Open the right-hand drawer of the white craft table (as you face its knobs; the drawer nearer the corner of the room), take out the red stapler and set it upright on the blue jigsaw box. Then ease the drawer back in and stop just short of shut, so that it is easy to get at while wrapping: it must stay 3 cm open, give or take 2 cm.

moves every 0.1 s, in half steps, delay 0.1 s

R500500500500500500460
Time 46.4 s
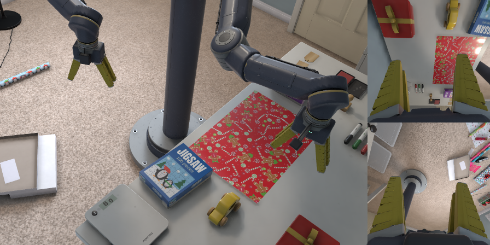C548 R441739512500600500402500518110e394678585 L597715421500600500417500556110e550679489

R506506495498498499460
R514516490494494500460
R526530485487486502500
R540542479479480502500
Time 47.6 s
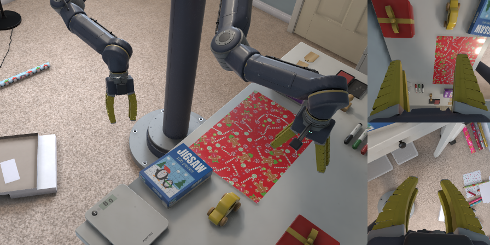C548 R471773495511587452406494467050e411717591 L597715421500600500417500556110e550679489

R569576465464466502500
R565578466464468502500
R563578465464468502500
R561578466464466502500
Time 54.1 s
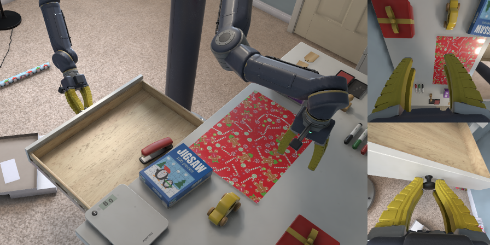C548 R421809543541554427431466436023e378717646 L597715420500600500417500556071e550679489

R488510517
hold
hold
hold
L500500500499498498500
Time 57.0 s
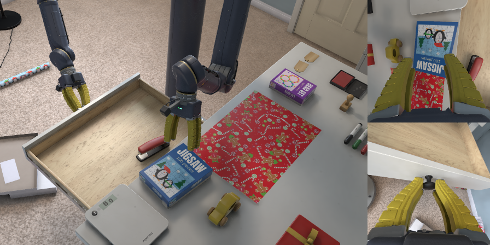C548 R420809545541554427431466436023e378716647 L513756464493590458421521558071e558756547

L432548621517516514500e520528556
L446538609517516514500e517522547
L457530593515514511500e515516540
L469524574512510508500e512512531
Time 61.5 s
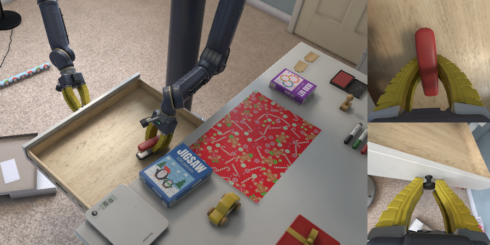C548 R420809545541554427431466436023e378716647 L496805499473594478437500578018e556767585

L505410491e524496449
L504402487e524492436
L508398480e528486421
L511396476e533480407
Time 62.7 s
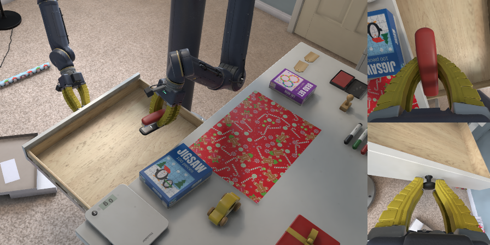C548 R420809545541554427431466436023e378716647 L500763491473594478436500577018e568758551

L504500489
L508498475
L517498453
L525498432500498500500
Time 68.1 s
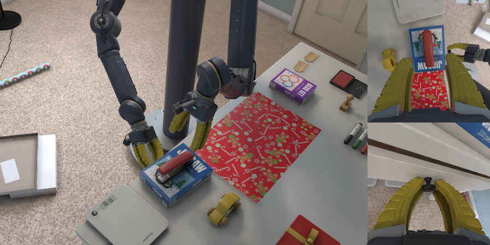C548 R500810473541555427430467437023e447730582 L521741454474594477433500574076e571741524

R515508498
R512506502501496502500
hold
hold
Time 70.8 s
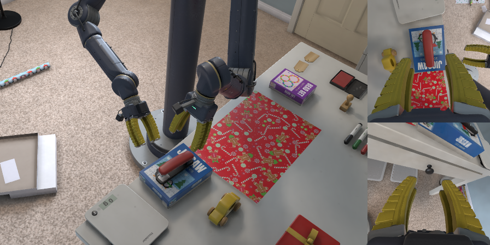C548 R491795492541555427431466436057e419736603 L521742454474594477433499574076e571741524

done
